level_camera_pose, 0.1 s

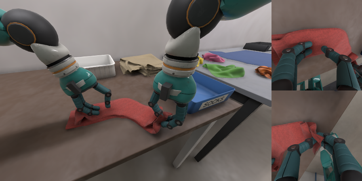R 81 219 168, -1 100 -1, 76 0 -65, 0, tips 0 -6 143, 12 6 145, -12 7 145. L -121 231 228, 33 94 9, 91 -34 25, 24, tips 0 21 145, 12 -20 146, -12 -20 146. Base. Head 8 35. Camera 257, 0 57 82, 100 0 0
R520555292499600499576500435000t500500500i500500500m500500500 L470558307533594509591466525024t500500500i500500500m500500500 B500500500 E500500

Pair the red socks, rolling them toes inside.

R520554293507600493576490436000t500516491i500486493m500487494 L470558307533594509591466525025i500499501m500498500
